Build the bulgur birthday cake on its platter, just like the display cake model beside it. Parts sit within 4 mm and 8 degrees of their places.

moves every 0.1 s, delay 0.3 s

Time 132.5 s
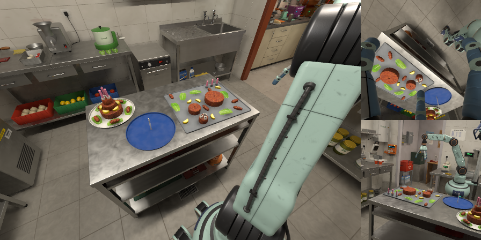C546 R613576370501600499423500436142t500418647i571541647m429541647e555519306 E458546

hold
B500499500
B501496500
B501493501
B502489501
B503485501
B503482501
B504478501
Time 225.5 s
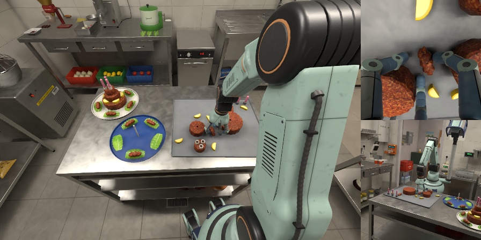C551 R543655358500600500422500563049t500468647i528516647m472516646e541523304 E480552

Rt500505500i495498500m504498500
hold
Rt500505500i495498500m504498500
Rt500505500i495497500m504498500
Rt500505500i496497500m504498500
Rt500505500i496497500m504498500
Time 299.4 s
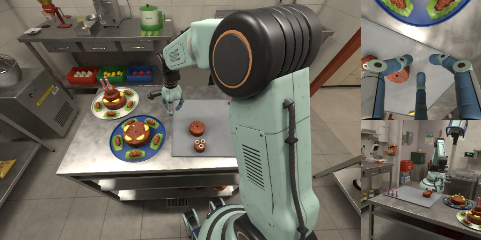C551 R497627372499600500509500600034t500475646i522513647m478513647e526524301 E480552

R552507515500493499500
R553507515500494500500
R553507514501494500500
R553508514501494499500
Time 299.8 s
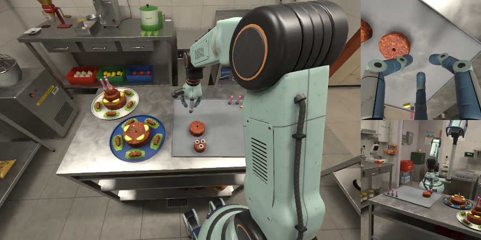C551 R520630378500600500499500600034t500475646i522513647m478513647e534524304 E480552

R553508515500494499500
R553507516500494499500
R553508515500494499500
R552509515501494499500
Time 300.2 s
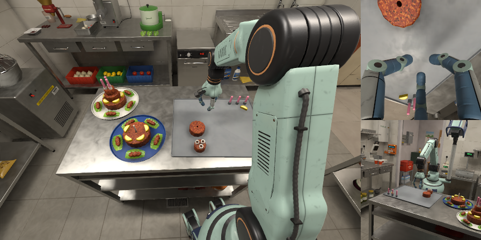C551 R540633384499600500491500600034t500475646i522513647m478513647e542527309 E480552

R552509515501493499500
R552509515500493499500
R551510515500494500500
R550511515500494500500
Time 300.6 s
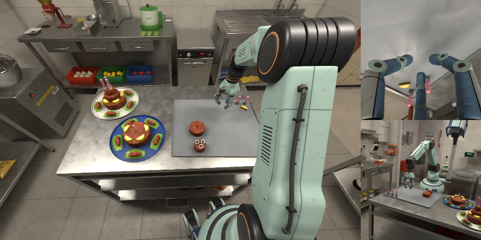C551 R563636390500600500481500598034t500475646i522513647m478513647e551533315 E480552

R545512513501495499500
R537513511501496499500
R525515507500496499500
R515515504
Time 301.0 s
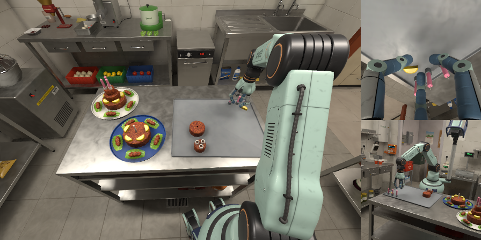C551 R587642397499600500471500596034t500475646i522513647m478513647e562542322 E480552

R507509502
hold
R499500500
hold
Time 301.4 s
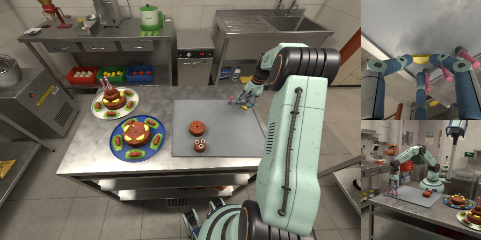C551 R595647399500600499468501595034t500475646i522513647m478513647e566548325 E480552

hold
hold
R500506500500499500500t500494500i505503500m495503500
R499513500
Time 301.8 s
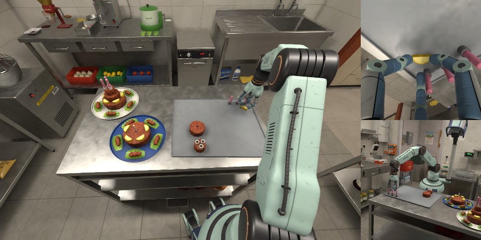C551 R595647399500600500468500595034t500475646i522513647m478513647e566548325 E480552

R499515500
R500513500
R501510500
R501507500
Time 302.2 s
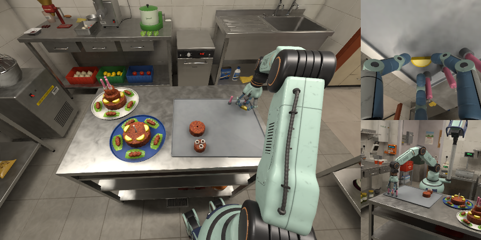C551 R595651399500600500467500594044t500470646i526515647m474515647e567550326 E480552

R500503500
hold
hold
hold
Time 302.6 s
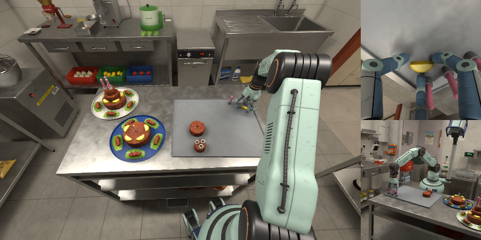C551 R595655399500600500467500594046t500469646i527516647m474516647e567551327 E480552

Rt500504501i495497500m505497500
hold
Rt500505500
Rt500506500i495497500m505497500
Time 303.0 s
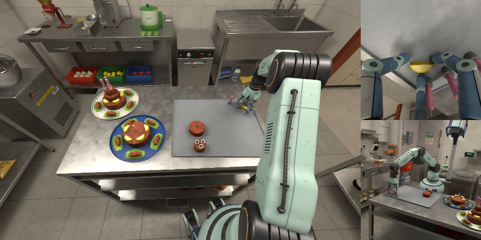C551 R595655399500600500467500594042t500471647i525514647m475515647e567551327 E480552

Rt500506500i495497500m505497500
Rt500505500i495497500
Rt500506500i495497500
Rt500501499i495497499m500500499
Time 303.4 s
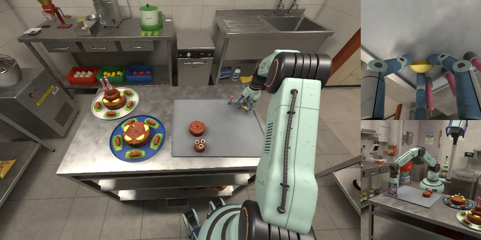C551 R595655399500600500467500594030t500477647i520512647m480512647e567551327 E480552

Ri494497499
Ri494497499
Rt500499500i494498500
Rt500502500i497499499m504498499
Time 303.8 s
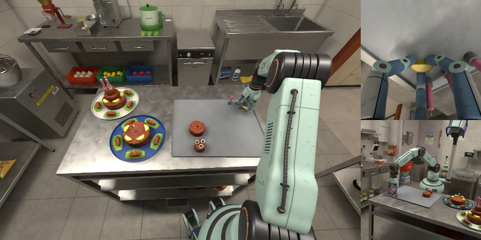C551 R595655399500600500467500594026t500479646i516508647m479512647e567551327 E480552

R498495500t500503499i496498497m506497498
R496487499
R485484495500498500500
R468486491500496500500
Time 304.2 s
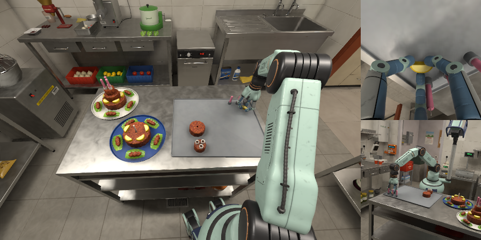C551 R595654399500600500467500594024t500480646i514507647m479511647e567551327 E480552

R454489488500494500500i496500499
R447491486500493500500
R447493486500494500500
R448493487500494501500
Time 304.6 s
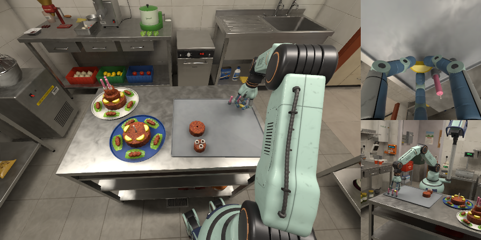C551 R579647395501600500461500592022t500481646i514506646m479511647e560542323 E480552

R448493488499493501500
R447494489499493501500
R446495489500493500500
R447495488500493500500
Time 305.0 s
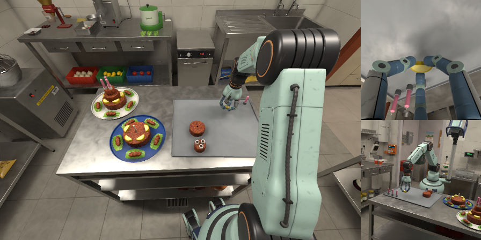C551 R559645390500600500453500588022t500481646i514506646m479511647e549535317 E480552

R446494487499493501500
R446494487499493501500
R446495487500493501500
R446494487500493501500
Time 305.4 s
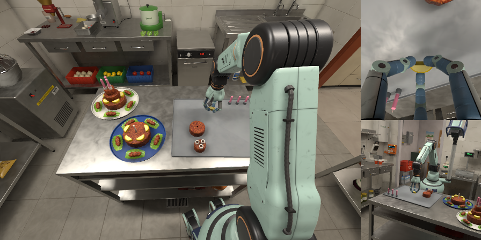C551 R536642385501600500444500583022t500481646i514506646m479511647e539531313 E480552

R446494487500493500500
R446496487500493500500
R447496487500493501500
R448495486499493501500
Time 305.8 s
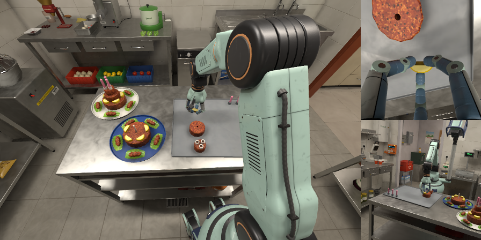C551 R509640379501600501434500575022t500481646i514506646m479511647e529529309 E480552

R448495486499493501500
R447495487500493501500
R446496487500493501500
R446497486500493500500
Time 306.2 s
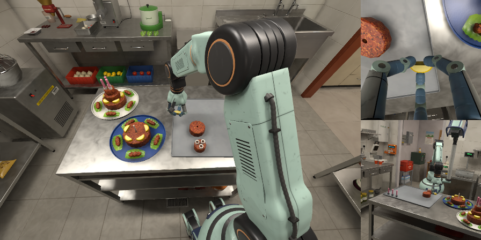C551 R489638374500600500428500569022t500481646i514506646m479511647e521530307 E480552

R446498486500493500500
R446498486500493501500
R450499487500494501500
R457500489500495501500
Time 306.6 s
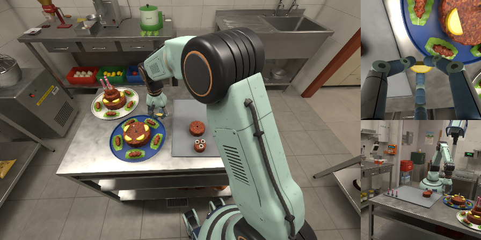C551 R465636368501600500421501561022t500481646i514506646m479511647e510534306 E480552

R466502493500495501500
R475505495
R485506497500498500500
R494503499
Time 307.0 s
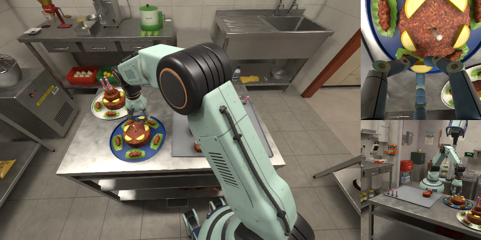C551 R445637364500600500416500553022t500481646i514506646m479511647e501539306 E480552

hold
R500500500500500501500
R501500500
hold
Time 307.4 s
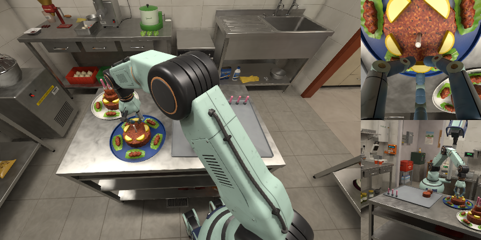C551 R442638363500600500415500553022t500481646i514506646m479511647e498542306 E480552

R501502500500499500500
R501507500500498500500
R501510501500498500500
R501509501500498500500
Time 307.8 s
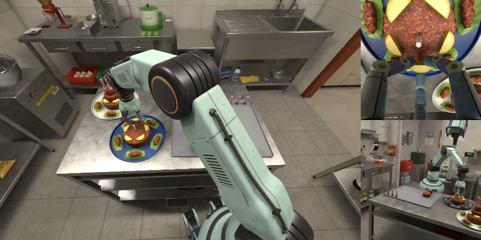C551 R442639363500600500414500552022t500481646i514506646m479511647e499541306 E480552

R500507500
R500505499
R500503500
hold
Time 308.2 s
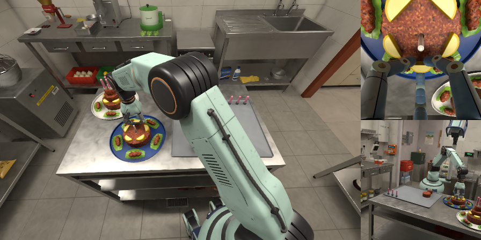C551 R442642363500600500413500550022t500481646i514506646m479511647e498543307 E480552

Rm505497498
hold
hold
Ri498500499m502499499
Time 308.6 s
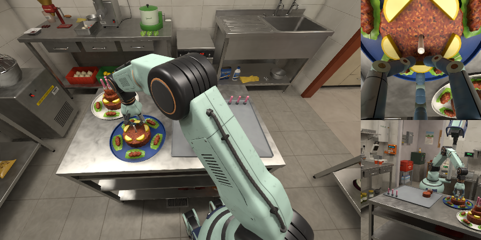C551 R442643363500600500413500550022t500481646i514506646m479511647e498543307 E480552

Ri501500500m500501500
Rt500498500i502501500m498501500
Rt500495500i504502500m497502500
Rt500493500i508506500m496503499
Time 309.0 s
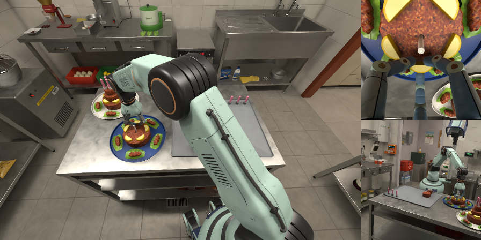C551 R442643363500600500413500550023t500481646i514506646m479511647e498543307 E480552

Rt500495501m497502500
Rt500497501i505505501m501501500
hold
R500498500
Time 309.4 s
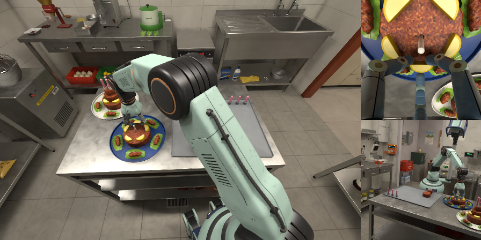C551 R442643363500600500413500550035t500475646i520510646m475513646e498543307 E480552

R500493499i501501500
R500487499
R500482500
R500485501
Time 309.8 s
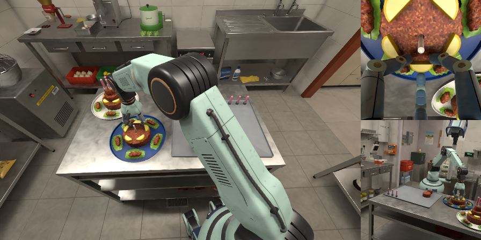C551 R442641363500600500413500550037t500474646i523513647m477514647e498542307 E480552

R500493500
hold
hold
hold
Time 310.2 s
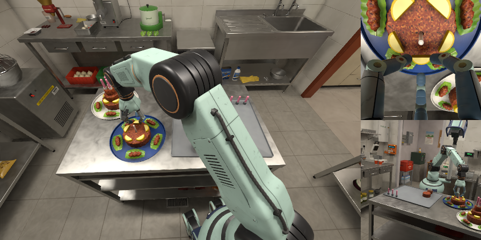C551 R442636363500600500413500550037t500474647i523513647m477514647e499541306 E480552

R507495503t500488500i510506500m490506500
R517491506t500476500i520512500m479512500
R529492510t500472500i524514500m476514500
R539496512500501500500
R546499510
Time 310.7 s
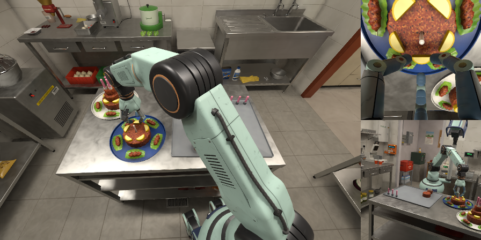C551 R446634364500600500413500550056t500463647i531517647m469518647e501539305 E480552

R550502507500501500500
R551504505500502499500
R550505504
R551504501500501499500
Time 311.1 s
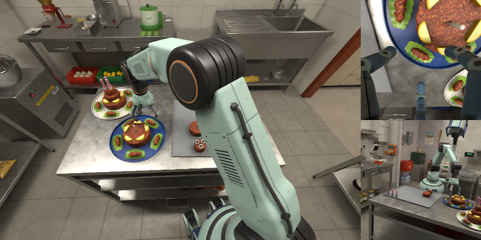C551 R465633368499600500414499551095t500444647i548527647m452528647e511532305 E480552

R552503497500501500500
R551504494500502500500
R549506493
R547507492499501499500
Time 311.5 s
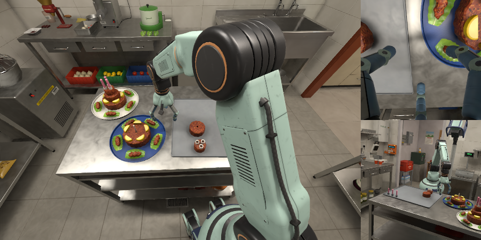C551 R487635368499600500415499553095t500444647i548528647m452528647e522526302 E480552

R546507490499501499500
R541507489500501499500
R534507490500501499500
R523508491500501499500
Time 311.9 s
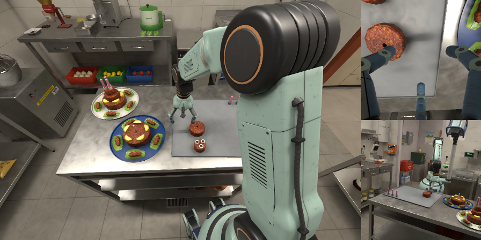C551 R508638365499600500416499554095t500444647i548528647m452528647e530522299 E480552

R513509493
R506506496
R502502499
hold
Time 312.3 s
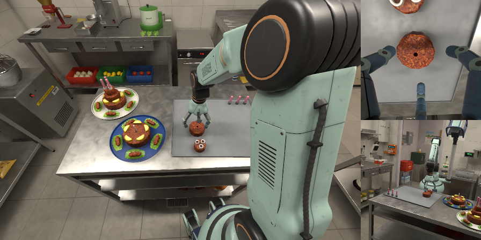C551 R518641361500600500417500555095t500444647i548528647m452528647e533520298 E480552

R500500500
R500501500
R500508499
R501514499
R501516499
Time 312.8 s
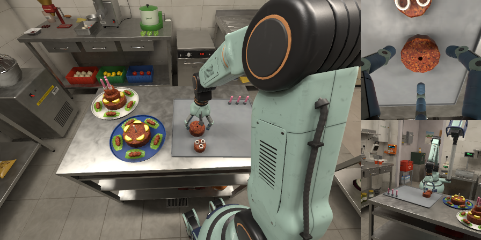C551 R520643360500600500417500555095t500444647i548528647m452528647e533520298 E480552

R500514499
R500510500
R500506500
hold
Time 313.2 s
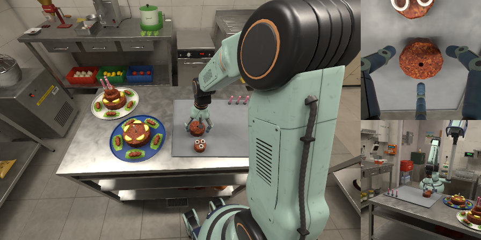C551 R520649360500600500417500555095t500444647i548528647m452528647e533523301 E480552

R500501500
hold
hold
Rt500507500i495497500m505497500
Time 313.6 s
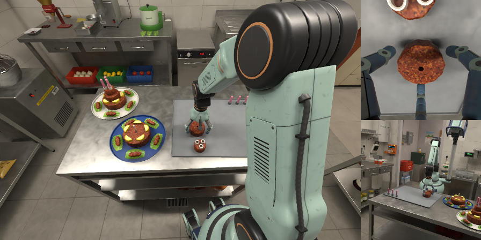C551 R520650360500600500417500555095t500444647i548528647m452528647e532523302 E480552

Rt500513500i490494500m510494500
Ri490494500m510494500
Rt500511500i490494500m510494500
Rt500502500i498499500m503498500
Rt500507499i491495499m509494499
Rt500512497i484491496m516490496
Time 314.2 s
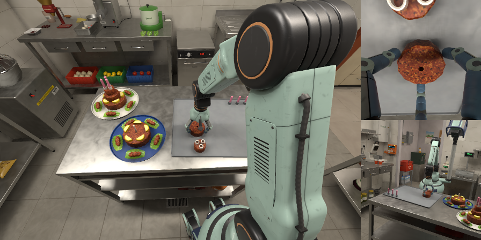C551 R520650360500600500417500555079t500454647i541523647m458524647e532523302 E480552

Rt500514497i482490496m519489496
Rt500514497m518489496
hold
R499498500
R497491499
R492483499
R478478498
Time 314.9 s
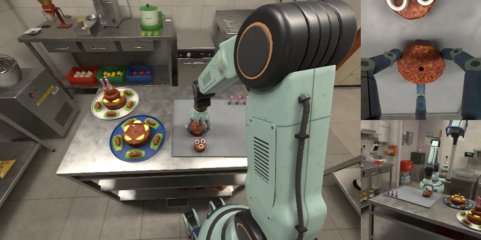C551 R520650360500600500417500555077t500454646i540523647m459524647e532523302 E480552

R465477496
R455477494
R451478493
R450478493
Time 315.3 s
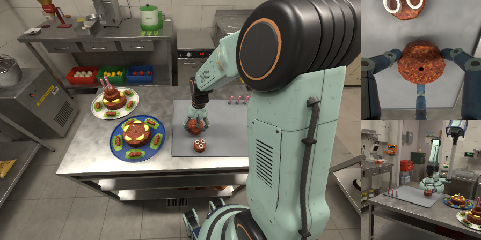C551 R513643359500600500417500555077t500454646i540523647m459524647e530521297 E480552

R451478493
R451478493
R449479494
R449481494
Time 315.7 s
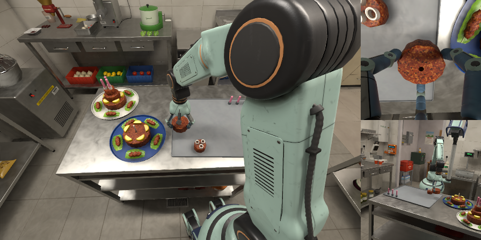C551 R492633357501600500417500555077t500455646i540523647m459524647e524520294 E480552

R449483493
R449484494
R449487495
R453492495
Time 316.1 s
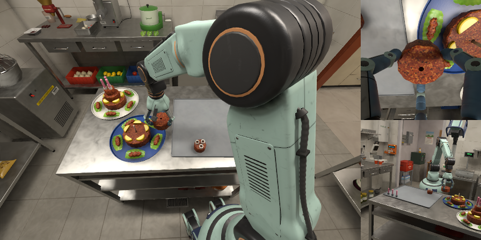C551 R470625354501600500417501555077t500455646i540523647m459524647e517522294 E480552

R460498495
R473505496
R484510498
R494508500
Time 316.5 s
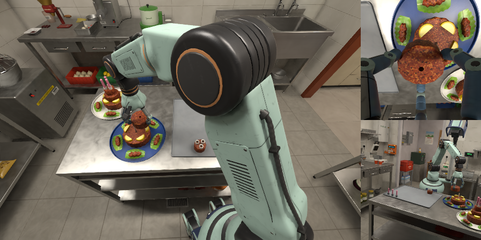C551 R449620352501600500417501555077t500455646i540523647m459524647e507528296 E480552

hold
hold
hold
hold
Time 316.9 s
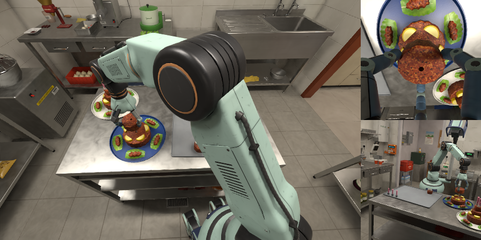C551 R443623351501600500417500555077t500455646i540523647m459524647e504531297 E480552

R500501500
R499503500
R499505500
R500505500
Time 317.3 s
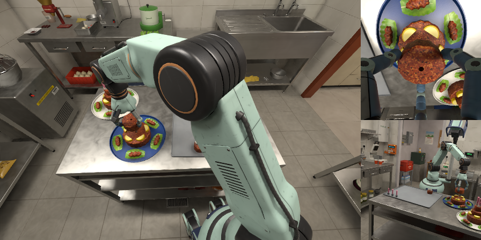C551 R443624351500600500417500555077t500455646i540523647m459524647e504531297 E480552

R501504500
R501504500
R500505500
R499504500
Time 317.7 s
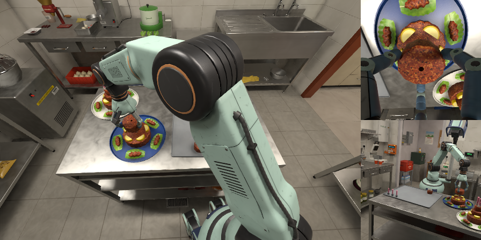C551 R442626351500600500417500555077t500455646i540523647m459524647e503531297 E480552

R500502500
hold
hold
hold
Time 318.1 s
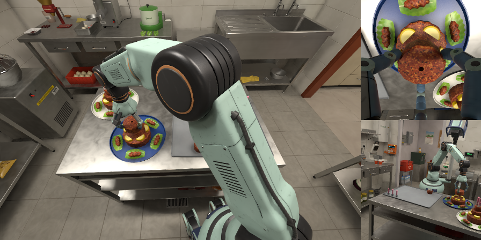C551 R442628351500600500417500555077t500455646i540523647m459524647e503532298 E480552

R500507499
R500515499
R500518499
R499517500
R500513500
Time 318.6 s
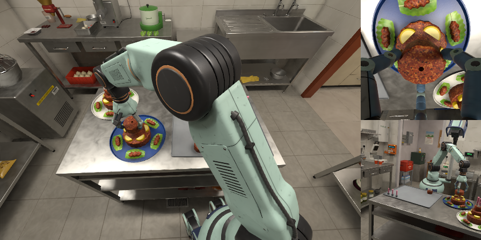C551 R442630351500600500417500555077t500455646i540523647m459524647e502533298 E480552

R500510500
R500506501
R500503501
hold
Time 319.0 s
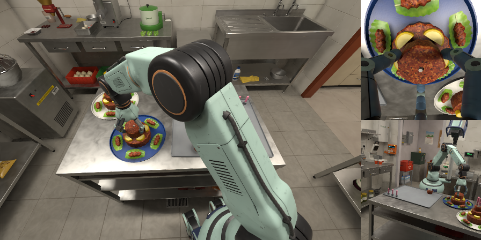C551 R442637351500600500417500555077t500455646i540523647m459524647e500535300 E480552

hold
hold
R500500500t500507499i491495499m509495499
Rt500501500i500500501m500500501
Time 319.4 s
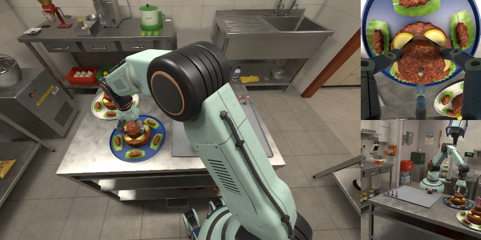C551 R442638351500600500417500555077t500455646i540523647m459524647e500535300 E480552

Rt500498500i502501500m498501500
Rt500496500i503502500m497502500
Rt500493500i505503499m495503499
hold
Ri503502500m498501500
Rt500499500
